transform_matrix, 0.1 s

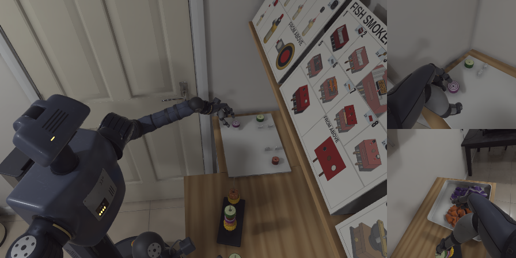R 540 -147 1177, 57 51 -64, 44 -85 -28, 96, tips 15 -12 123, 21 106 124, 4 106 125, -13 107 122, -28 104 102. L 388 672 923, 58 -11 -81, -18 -98 0, 34, tips 15 -13 124, 15 -81 125, 6 -43 74, -10 -40 66, -22 -39 60. Base. Camera 594 -372 1967, -25 65 -72, 96 28 -8
right matrix: 0.690 0.445 0.571 0.540 0.124 -0.850 0.512 -0.147 0.713 -0.282 -0.642 1.177; gripper: 0.096; thumb: 0.015 -0.012 0.123; index: 0.021 0.106 0.124; middle: 0.004 0.106 0.125; ring: -0.013 0.107 0.122; little: -0.028 0.104 0.102
left matrix: 0.797 -0.176 0.578 0.388 -0.141 -0.984 -0.106 0.672 0.588 0.003 -0.809 0.923; gripper: 0.034; thumb: 0.015 -0.013 0.124; index: 0.015 -0.081 0.125; middle: 0.006 -0.043 0.074; ring: -0.010 -0.040 0.066; little: -0.022 -0.039 0.060
base: 0.000 0.000 0.000

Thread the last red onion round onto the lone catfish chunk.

left matrix: 0.806 -0.105 0.582 0.384 -0.088 -0.994 -0.058 0.702 0.585 -0.005 -0.811 0.913; thumb: 0.015 -0.012 0.124; middle: 0.006 -0.044 0.073; ring: -0.010 -0.040 0.065; little: -0.021 -0.040 0.060
